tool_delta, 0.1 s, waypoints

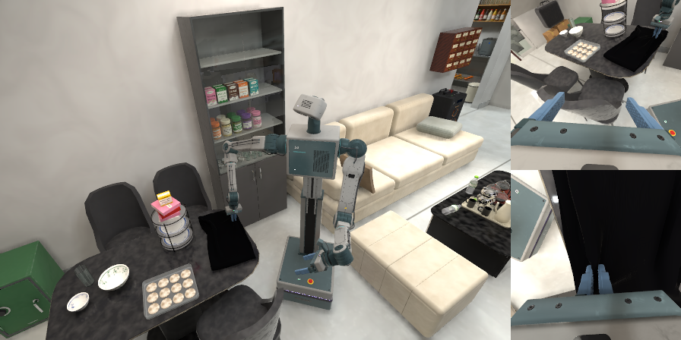R -264 1346 1399, -11 99 -4, -93 -12 -35, 8. L 140 1063 775, -79 56 23, 45 29 85, 110. Camera 2162, -4 55 83, 100 8 0

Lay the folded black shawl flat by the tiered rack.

R499492519499500500497 L500500500500501500500
